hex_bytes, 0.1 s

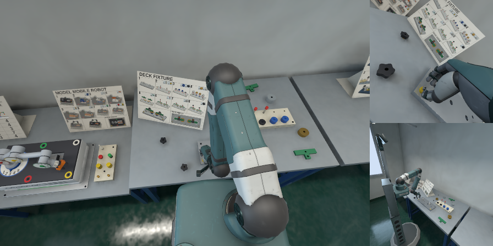R 103 884 333, -1 100 4, -19 -4 98, 25, tips 15 27 125, 24 67 125, 6 67 126. Base. Head 2 58. Camera 947, 0 85 53, 100 0 0

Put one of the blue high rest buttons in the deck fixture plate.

800800800800800800BD1800800800800800800800800800800800800800800
